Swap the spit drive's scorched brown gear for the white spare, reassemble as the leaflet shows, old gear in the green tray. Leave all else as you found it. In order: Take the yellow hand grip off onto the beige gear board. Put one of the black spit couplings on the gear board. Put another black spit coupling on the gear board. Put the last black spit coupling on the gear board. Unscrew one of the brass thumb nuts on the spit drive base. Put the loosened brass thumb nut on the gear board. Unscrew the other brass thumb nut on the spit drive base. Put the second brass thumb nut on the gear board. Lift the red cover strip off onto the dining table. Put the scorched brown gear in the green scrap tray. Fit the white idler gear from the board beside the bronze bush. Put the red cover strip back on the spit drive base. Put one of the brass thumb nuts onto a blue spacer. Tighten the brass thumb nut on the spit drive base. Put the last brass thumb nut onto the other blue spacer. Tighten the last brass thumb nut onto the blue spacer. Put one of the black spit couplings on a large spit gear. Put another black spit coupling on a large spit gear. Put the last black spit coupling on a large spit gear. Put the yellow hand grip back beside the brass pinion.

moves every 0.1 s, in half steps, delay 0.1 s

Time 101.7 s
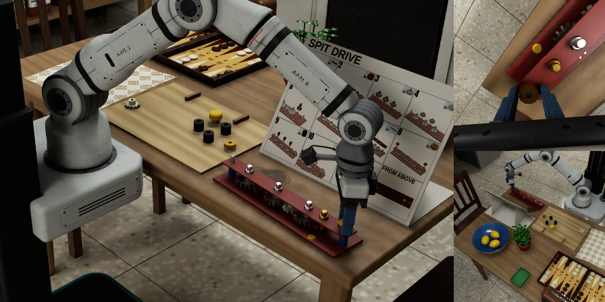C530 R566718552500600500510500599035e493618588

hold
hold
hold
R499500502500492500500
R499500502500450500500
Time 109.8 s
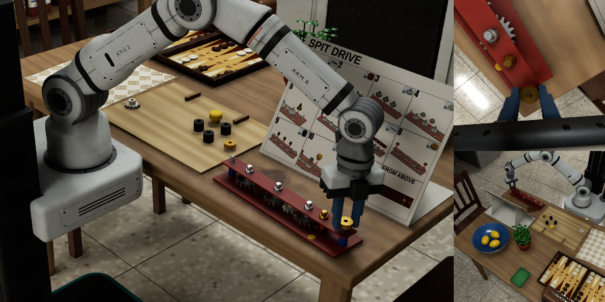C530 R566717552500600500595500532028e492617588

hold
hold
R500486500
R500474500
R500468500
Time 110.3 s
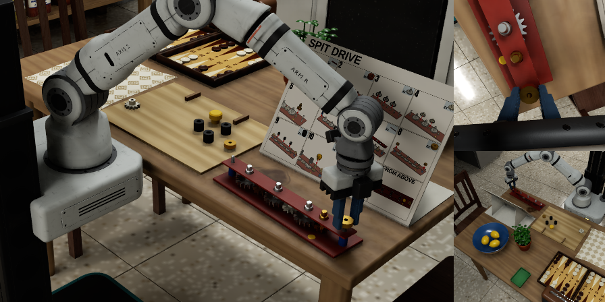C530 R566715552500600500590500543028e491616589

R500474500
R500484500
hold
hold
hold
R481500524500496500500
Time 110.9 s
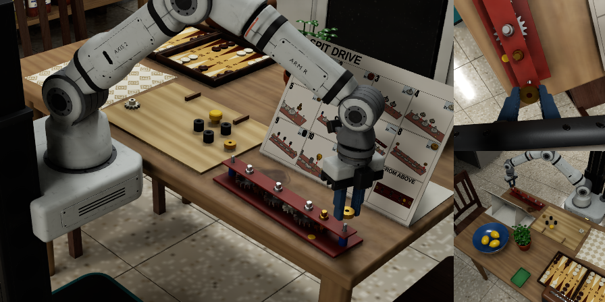C530 R566711552500600500590500543028e490615589

R459500553500494500500
R435498581500492500500
R423498595500492500500
R417500603502490501500
R416498605501490503500
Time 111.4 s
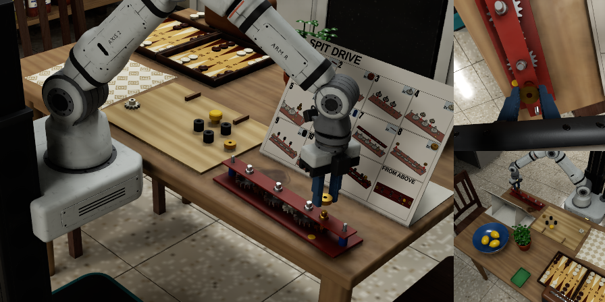C530 R553711569501600499587500548028e479602600

R416500605501490503500
R416500605500490500500
R416500605500490500500
R417500603502490501500
R417500603502490501500
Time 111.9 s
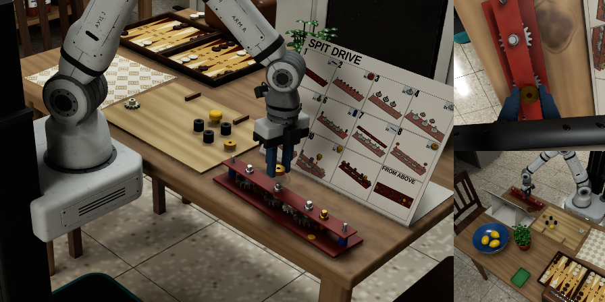C530 R531712596500600499583500556028e462591614

R416500605502490501500
R416500605502490501500
R417504603502490501500
R421520599502490501500
R429540587502492501500
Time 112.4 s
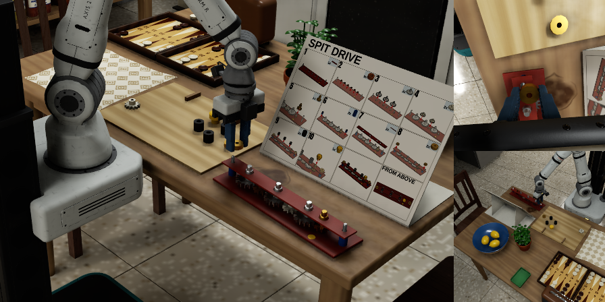C530 R511713619501600499578500563028e448586621

R454554557
R480556526502498501500
R496544507
R501532503
R502518501
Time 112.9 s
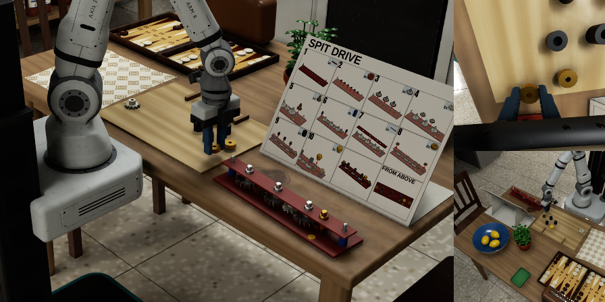C530 R501725632500600500575500566028e454587626

R502512501
R500506500
hold
hold
hold
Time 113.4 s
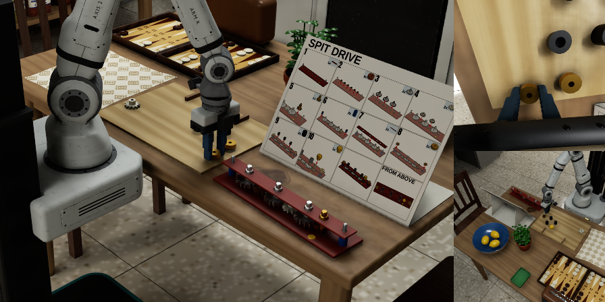C530 R501728632500600500575500566028e456588626

R500500500500500500514
R500500500500500500512
hold
R500498500
hold
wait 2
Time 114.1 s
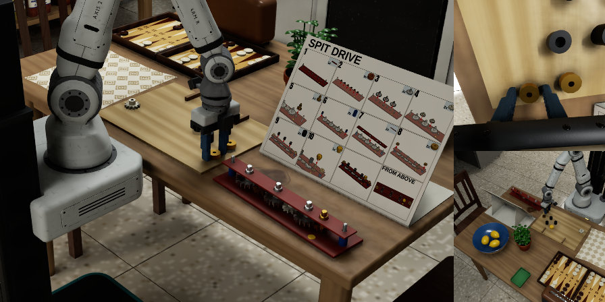C530 R501727632500600500575500566040e456588626

hold
R500484500
R505466496500500500513
R520452474
R540452449
R558462424
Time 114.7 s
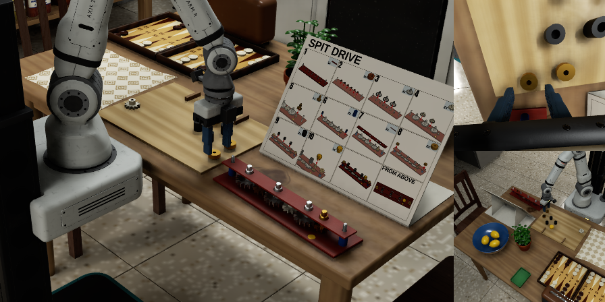C530 R503720629500600500575500566051e451587625

R567474411
R572486407
R573490405
R573490405
R573490405
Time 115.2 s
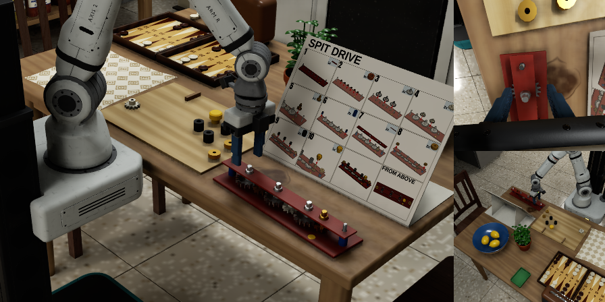C530 R521715606500600501575500566053e457589617

R573492407
R569496412
R555500429
R537504452
R519504476
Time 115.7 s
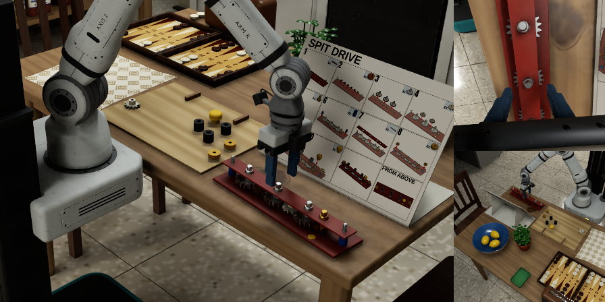C530 R537713585500600501575500566053e469595608

hold
hold
hold
R498516499500500500497
R498532499500502500507
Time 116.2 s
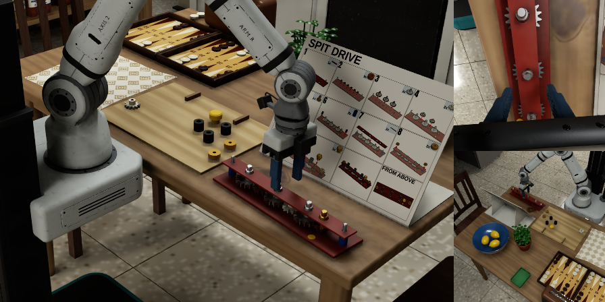C530 R539714584500600500575500566053e471596606

R498538499
R500528500
R500516500
R500506500
hold
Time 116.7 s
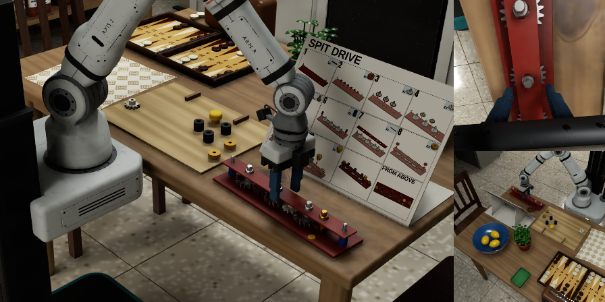C530 R539721583500600500576500565050e475599605

R500498500500500500477
hold
R500500500
hold
hold
hold
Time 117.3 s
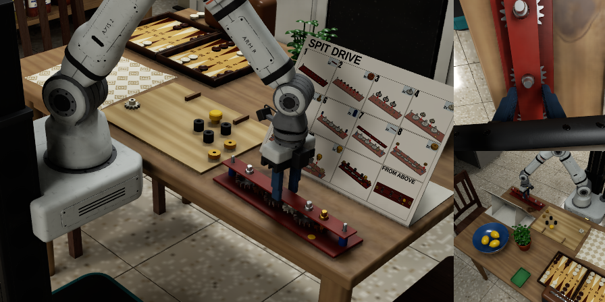C530 R539721583500600500576500565038e475599605

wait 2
R500490500
R500480500
R500472500
R500472500
R500468500
R500464500
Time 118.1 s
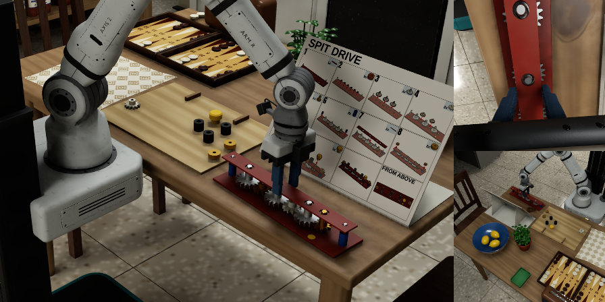C530 R539716583500600500576500565038e472597606

R500474500
hold
hold
R518502514500498500500
R536508530
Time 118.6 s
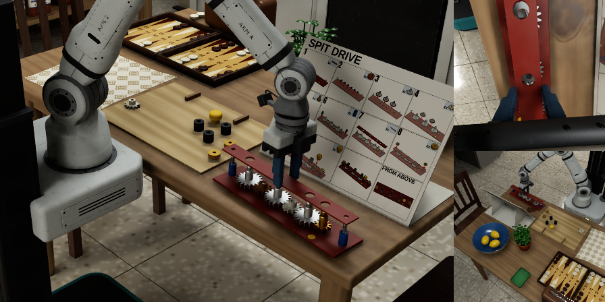C530 R539712584500600500576500565038e471596606

R557516550
R564520558500498500500
R562536555
R551550545500498500500
R529552527
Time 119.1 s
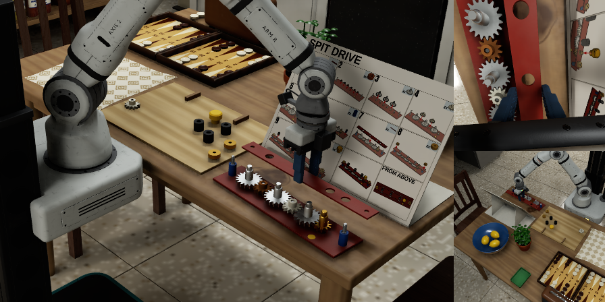C530 R552717595500600500575500566038e481601610

R511544510
R498532499
R499524497
R498516499
R498512499
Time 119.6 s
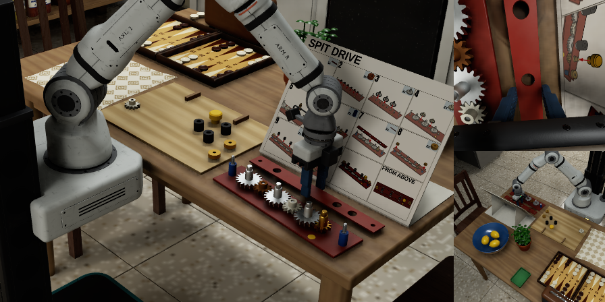C530 R556728598500600500575500567038e489607610

hold
hold
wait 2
R500502500500498500514
R500502500500498500511
hold
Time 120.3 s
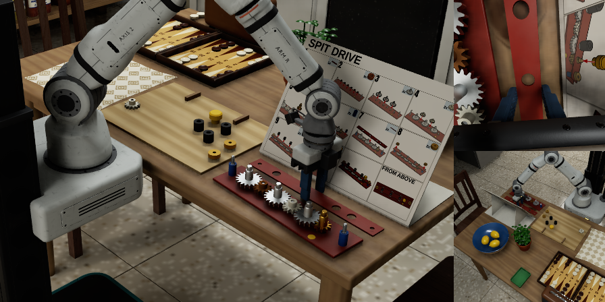C530 R556730598500600500574500567038e490608610

hold
hold
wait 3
R499490502
R499472502500500500485
R498440499
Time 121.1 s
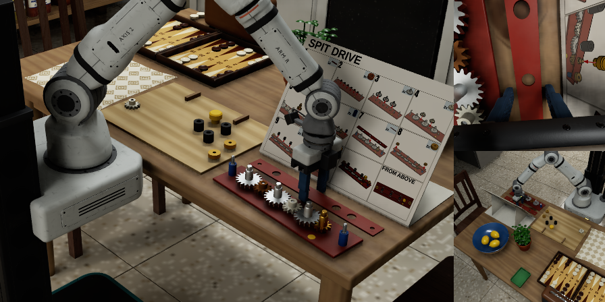C530 R556730598500600500574500567049e489608610

R490416497
R454426496500502500500
R415456494
R392482491499502502500
R392496491500502500500
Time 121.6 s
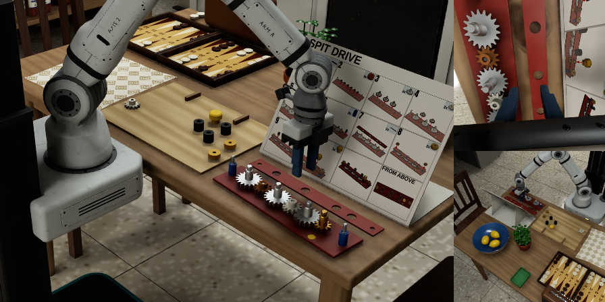C530 R547714597500600500575500567033e476598611

R415510494
R446520496
R474518498
hold
hold
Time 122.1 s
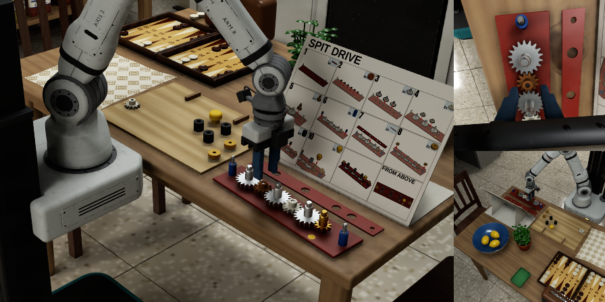C530 R528717596500600500575500566033e465592612

hold
R500504500509500509497
R499508502518500516500
R500512500523502521500
R498510499523500521500
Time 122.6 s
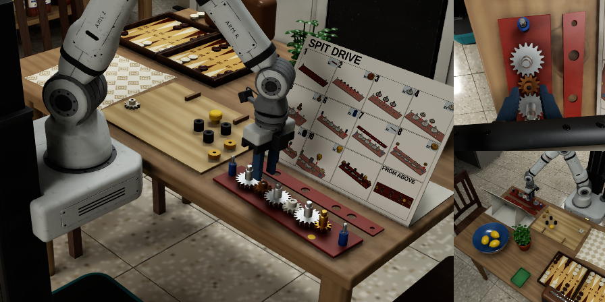C530 R528718596493599508575500566030e470595608

R497510501523500521500
R498510499524500519500
R498512499516500513500
R498514499
R499516502
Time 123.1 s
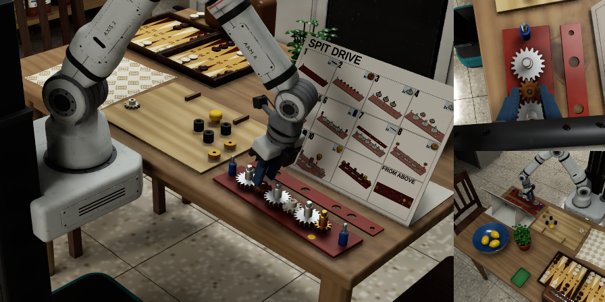C530 R528720596479595524575500566030e478600603

R500514500
hold
R500502500
hold
R500500500500500500478
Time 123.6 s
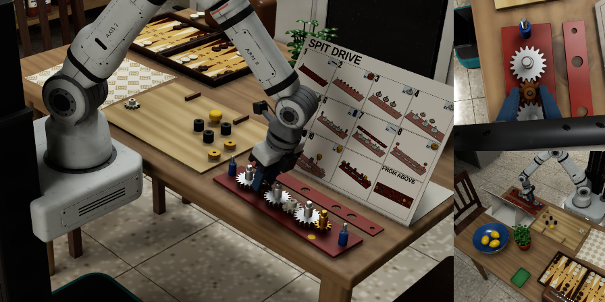C530 R528723596478594525575500566030e479602603

hold
hold
hold
hold
hold
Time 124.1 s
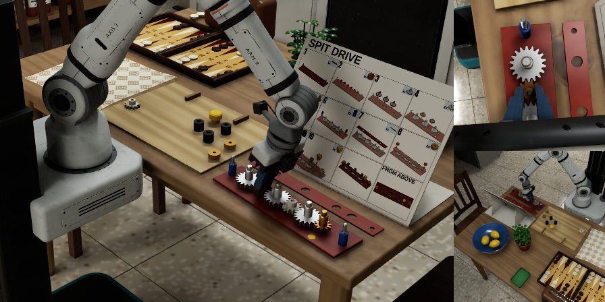C530 R528723596478594525575500566017e479602603

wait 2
R500490500
R500480500
R500472500
R500470500
R500466500
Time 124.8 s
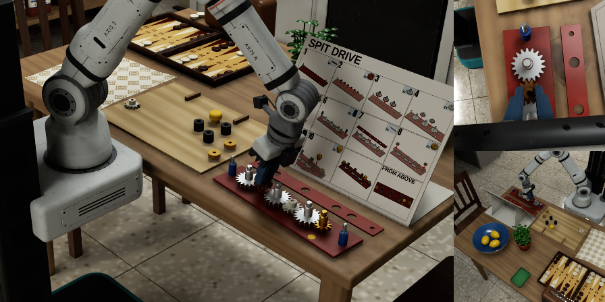C530 R528719596478594525575500566017e478600603

R500464500
R500468500
R500474500
R500486500
hold
